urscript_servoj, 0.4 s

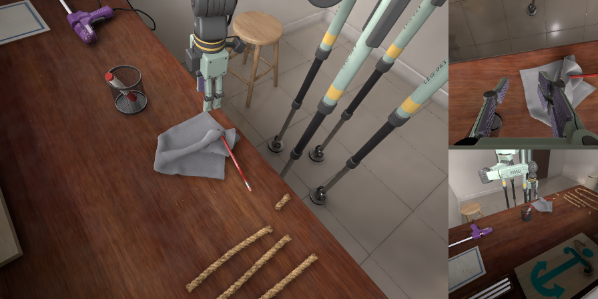R joints 7 94 -80 120 -82 97 -103, 480 327 828, 0 -1 -100, -59 81 -1, 55. Torso joints 580. Camera 409 791 1312, 0 -54 -84, -98 -16 10
servoj([0.1303, 1.6370, -1.4003, 2.0880, -1.4260, 1.6985, -1.7977])
rq_move(139)
set_torso([0.580])

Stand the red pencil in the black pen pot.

servoj([0.0171, 1.6628, -1.4271, 2.0439, -1.4311, 1.7051, -1.7335])
rq_move(143)
